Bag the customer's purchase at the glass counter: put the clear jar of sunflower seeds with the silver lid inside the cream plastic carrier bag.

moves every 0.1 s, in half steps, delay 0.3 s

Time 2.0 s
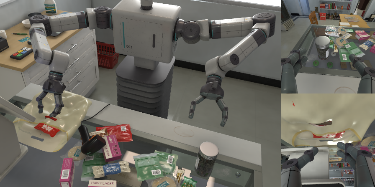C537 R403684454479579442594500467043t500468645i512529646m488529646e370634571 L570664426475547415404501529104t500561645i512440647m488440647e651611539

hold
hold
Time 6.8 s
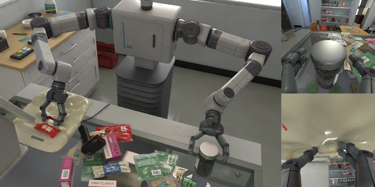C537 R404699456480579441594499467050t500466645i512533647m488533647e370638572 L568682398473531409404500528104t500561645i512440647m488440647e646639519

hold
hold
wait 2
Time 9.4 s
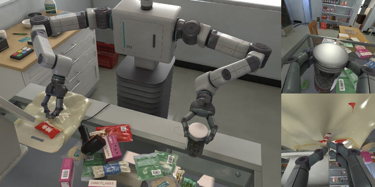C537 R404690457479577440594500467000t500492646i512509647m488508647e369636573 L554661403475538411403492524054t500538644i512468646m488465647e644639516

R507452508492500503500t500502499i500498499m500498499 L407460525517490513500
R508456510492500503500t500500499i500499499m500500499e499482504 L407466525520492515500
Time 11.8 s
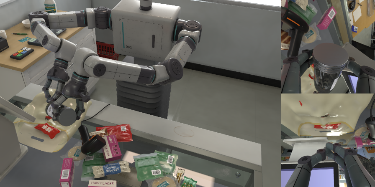C537 R407671460476570433594500467000t500497644i512502646m488502646e368630577 L433661422462585463435447445054t500538644i512468646m488465647e536644482

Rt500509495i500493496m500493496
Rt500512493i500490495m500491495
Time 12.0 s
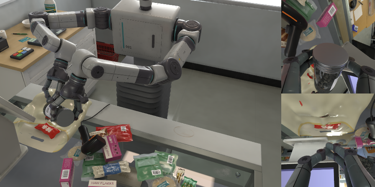C537 R407671460476570433594500467000t500497644i512502646m488502646e368630577 L432661422462585463436447445054t500538644i512468646m488465647e534644483

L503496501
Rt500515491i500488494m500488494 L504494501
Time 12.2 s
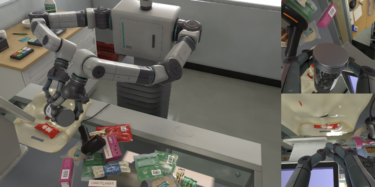C537 R407671460476570432594500467000t500498644i512502646m488502646e368630577 L433661422462585463436447445054t500538644i512468646m488465647e535645483

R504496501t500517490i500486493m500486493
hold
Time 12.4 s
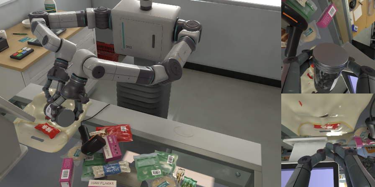C537 R407671460476570432594500467000t500498644i512502646m488502646e368630577 L432661422462585463436447445054t500538644i512468646m488465647e535645483

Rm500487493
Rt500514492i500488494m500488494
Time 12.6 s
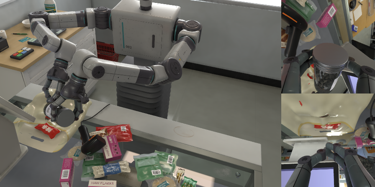C537 R407671460476570433594500467000t500498644i512502646m488502646e368630577 L432661421462585463436447445054t500538644i512468646m488465647e535645483

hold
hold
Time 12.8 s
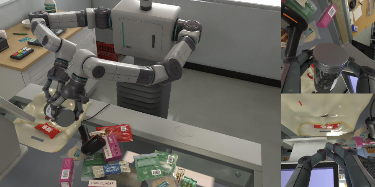C537 R407671459476570433594500467000t500498644i512502646m488502645e368630577 L433661421462585463436447445054t500538644i512468646m488465647e535644483

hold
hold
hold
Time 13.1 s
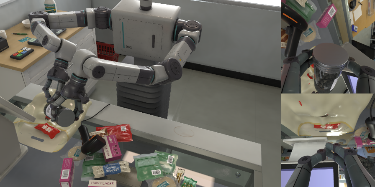C537 R407671459476570432594500467000t500498644i512502646m488502646e368630577 L433661421462585463436447445054t500538644i512468646m488465647e535644483

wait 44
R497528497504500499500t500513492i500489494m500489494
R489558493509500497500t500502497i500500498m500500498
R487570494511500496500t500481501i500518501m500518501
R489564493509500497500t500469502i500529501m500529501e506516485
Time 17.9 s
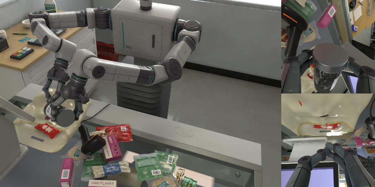C537 R407672459476570433594500467000t500498644i512502646m488502646e368630577 L433661421462585463436447445054t500538644i512468646m488465647e535644483

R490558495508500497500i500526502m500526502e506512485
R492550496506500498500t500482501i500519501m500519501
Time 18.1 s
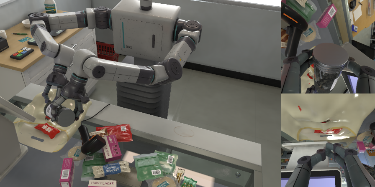C537 R405680458477573436594500467000t500497643i512503645m488503645e368633576 L433661421462585463436447445054t500538644i512468646m488465647e535644483

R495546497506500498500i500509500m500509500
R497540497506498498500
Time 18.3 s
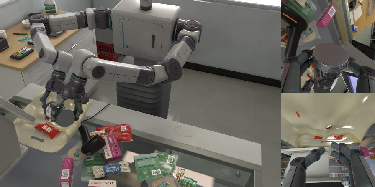C537 R404687457478576438594500467025t500478645i512520647m488520646e369634574 L432661421462585463436447445054t500538644i512468646m488465647e535644483

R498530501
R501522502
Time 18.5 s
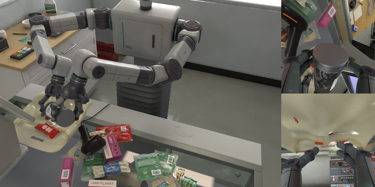C537 R403693457479577440594500466045t500468646i512530647m488530647e369636574 L433661421462585463436447445054t500538644i512468646m488465647e535645483

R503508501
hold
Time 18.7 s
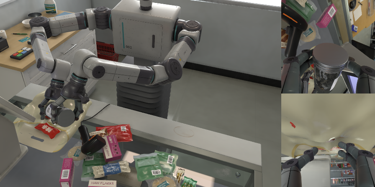C537 R402698457480579442594500467049t500466646i512533647m488533647e369637573 L433661421462585463436447445054t500538644i512468646m488465647e535645483

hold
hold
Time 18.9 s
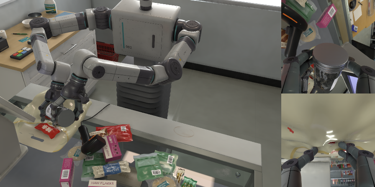C537 R402700456480579442594500467049t500466646i512533647m488533647e369638573 L433661421462585463436447445054t500538644i512468646m488465647e535645483

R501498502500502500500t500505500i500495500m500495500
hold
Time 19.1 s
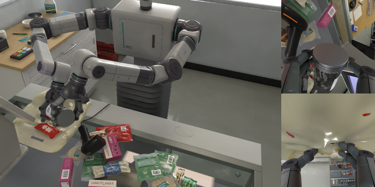C537 R402700456480579442594500467050t500466646i512533647m488533647e369639573 L433661421462585463436447445054t500538644i512468646m488465647e535645483

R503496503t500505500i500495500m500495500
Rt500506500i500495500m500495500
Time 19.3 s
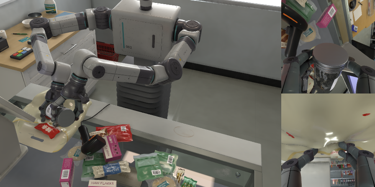C537 R402700456480579442594500467049t500466646i512533647m488533647e369639573 L433661421462585463436447445054t500538644i512468646m488465647e535645483

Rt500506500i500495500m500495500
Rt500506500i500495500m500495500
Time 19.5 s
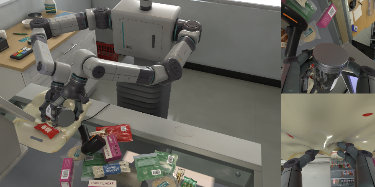C537 R402700457480579442594500466043t500470646i512530647m488530647e370639573 L433661421462585463436447445054t500538644i512468646m488465647e535645483

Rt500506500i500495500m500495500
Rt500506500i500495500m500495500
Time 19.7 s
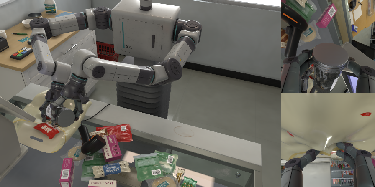C537 R402700457479579442594500466037t500473646i512528647m488527647e369639573 L433661421462585463436447445054t500538644i512468646m488465647e535645483

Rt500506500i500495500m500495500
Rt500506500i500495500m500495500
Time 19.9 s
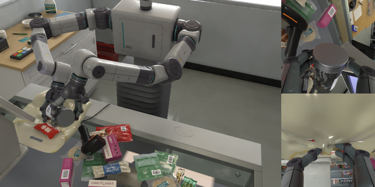C537 R402700457479579442594500466031t500476646i512525647m488524647e369639573 L433661421462585463436447445054t500538644i512468646m488465647e535645483

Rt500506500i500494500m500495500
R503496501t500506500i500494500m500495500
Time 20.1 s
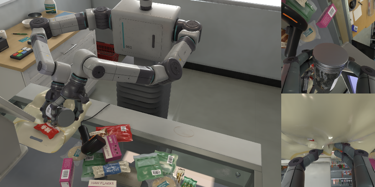C537 R402700457479579442594500466025t500480646i512522647m488521647e369639573 L433661421462585463436447445054t500538644i512468646m488465647e535645483

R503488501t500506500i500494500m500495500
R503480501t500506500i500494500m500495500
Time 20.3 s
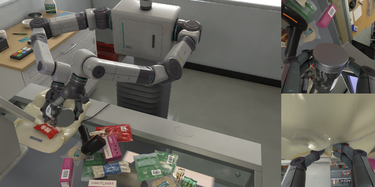C537 R402700457479579442594500466019t500483646i512520647m488519647e369639573 L433661421462585463436447445054t500538644i512468646m488465647e535644483

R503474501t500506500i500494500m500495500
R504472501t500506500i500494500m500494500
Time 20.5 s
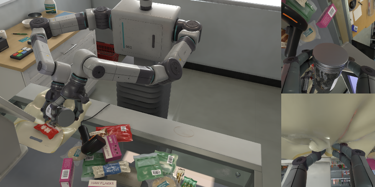C537 R402700457479579442594500466013t500486646i512517647m488516647e369639573 L433661421462585463436447445054t500538644i512468646m488465647e535645483

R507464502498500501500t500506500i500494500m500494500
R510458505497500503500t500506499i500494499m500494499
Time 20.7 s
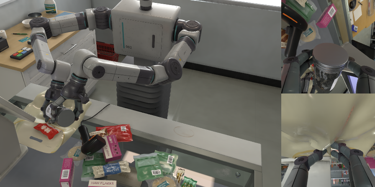C537 R402698457479579442594500466006t500490646i512513647m488513647e369638573 L433661421462585463436447445054t500538644i512468646m488465647e535645483

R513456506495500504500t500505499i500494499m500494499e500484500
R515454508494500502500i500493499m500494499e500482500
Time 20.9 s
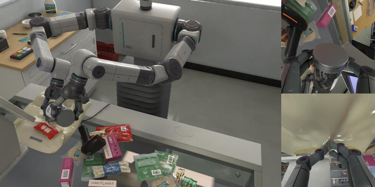C537 R402695457479579442594500466000t500493646i512510647m488510647e369638573 L433661421462585463436447445054t500538644i512468646m488465647e535645483

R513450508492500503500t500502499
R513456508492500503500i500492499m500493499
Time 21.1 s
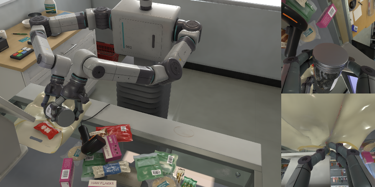C537 R403690457479578441594500467000t500495646i512508647m488508647e369636573 L433661421462585463436447445054t500538644i512468646m488465647e535645483

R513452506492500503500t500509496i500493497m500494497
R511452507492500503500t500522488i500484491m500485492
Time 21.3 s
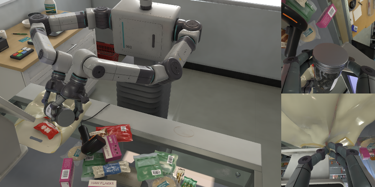C537 R404685458478576439594500466000t500494647i512507648m488507648e369634574 L433661421462585463436447445054t500538644i512468646m488465647e535644483

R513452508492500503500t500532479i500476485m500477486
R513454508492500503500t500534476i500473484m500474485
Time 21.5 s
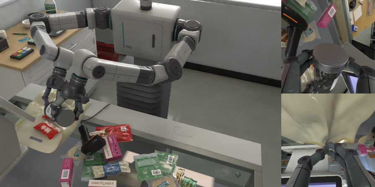C537 R406681458477574436594500467000t500493647i512506648m488506648e368633575 L433661421462585463436447445054t500538644i512468646m488465647e535644483

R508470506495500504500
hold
